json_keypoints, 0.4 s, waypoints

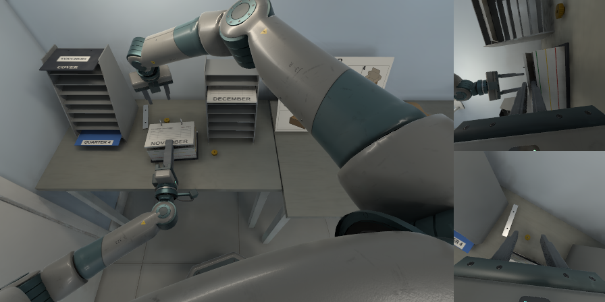R 817 34 142, 37 2 -93, 6 -100 1, 61. L 608 36 99, 98 -22 0, 0 0 -100, 12. Base. Camera 124 -21 715, 53 -18 -83, -31 -95 0
{"right": {"points": [772.2, 31.9, 253.5, 814.5, 74.5, 142.1, 819.7, -6.1, 142.5]}, "left": {"points": [490.6, 62.5, 98.9, 607.7, 36.3, 83.0, 607.7, 36.1, 114.8]}, "base": [0.0, 0.0, 0.000]}

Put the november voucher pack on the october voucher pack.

{"right": {"points": [772.3, 31.7, 253.4, 814.7, 74.4, 142.0, 819.9, -6.3, 142.4]}, "left": {"points": [484.9, 63.3, 97.4, 602.0, 37.1, 81.6, 601.9, 36.9, 113.3]}, "base": [-0.1, -0.1, 0.000]}
